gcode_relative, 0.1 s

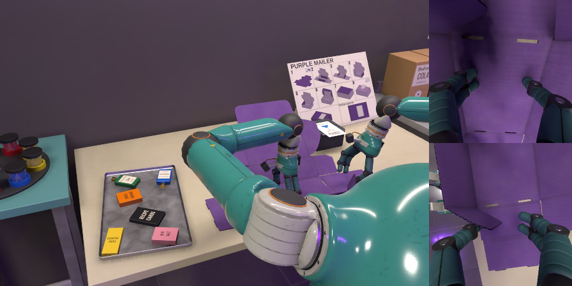R 491 -191 66, 3 34 -94, 100 -3 2, 60, tips 0 -38 145, 12 39 146, -12 38 146. L 509 20 19, -1 0 -100, 100 6 -1, 76, tips 0 47 146, 12 -47 147, -12 -46 147. Base. Camera -347 453 713, 85 -21 -48, -25 -97 -1

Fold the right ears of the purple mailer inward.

T1 G91 G1 X0.3 Y12.9 Z-0.8 A-0.1 B1.2 C0.2 S26.4
T1 M100 (thumb) 0.0 3.6 -2.0
T1 M100 (index) 0.0 -3.1 -1.2
T1 M100 (middle) 0.0 -3.1 -1.2
